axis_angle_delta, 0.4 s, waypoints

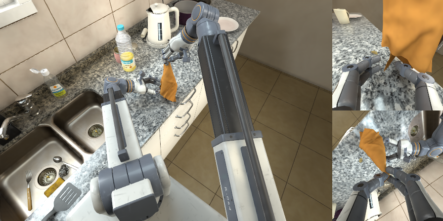R 503 395 1143, -9 49 -87, -79 49 36, 0, tips 0 -6 146, 12 4 147, -12 5 148. L 497 443 962, 80 -45 -39, -49 -87 0, 30, tips 0 24 146, 12 -23 147, -12 -23 146. Camera 19 45 1634, 46 34 -82, 60 -80 0

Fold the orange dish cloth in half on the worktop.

right position: 0.0 0.0 0.0; thumb: 0.0 0.6 -0.3; index: 0.0 -0.6 -0.2; middle: 0.0 -0.6 -0.2
left position: 1.2 -0.7 -0.6; rotation: 0.32 -0.37 0.87 0.1; gripper: 3.0; thumb: 0.0 0.0 0.0; index: 0.0 0.0 0.0; middle: 0.0 0.0 0.0
